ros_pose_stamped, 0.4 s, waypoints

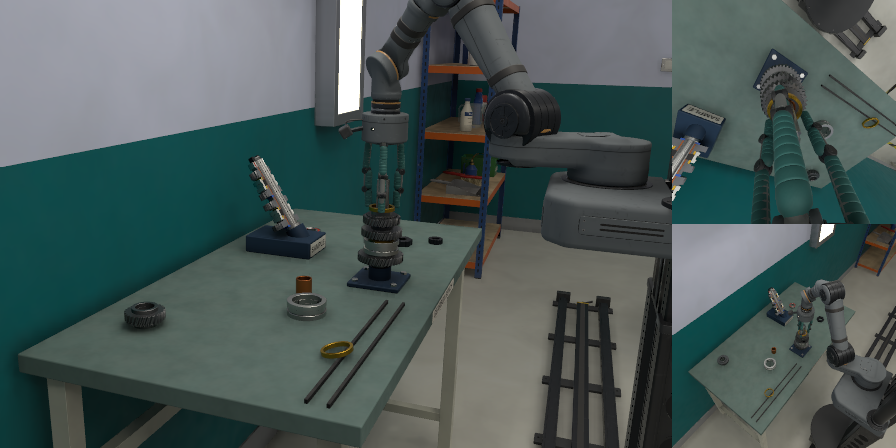R 511 -130 188, 0 0 -100, -96 27 0, 56. Base. Camera 116 1285 516, 32 -91 -25, -94 -34 2
pose: {position: {x: 0.5108, y: -0.1299, z: 0.1877}, orientation: {x: 0.606, y: -0.796, z: 0.002, w: 0.001}}
gripper: {position: 0.0558}
base: {forward: 0.0000, left: 0.0000, turn_left: 0.000}

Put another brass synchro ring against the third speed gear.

pose: {position: {x: 0.5105, y: -0.1296, z: 0.1785}, orientation: {x: 0.609, y: -0.793, z: 0.004, w: -0.001}}
gripper: {position: 0.0463}
base: {forward: 0.0000, left: -0.0007, turn_left: 0.001}
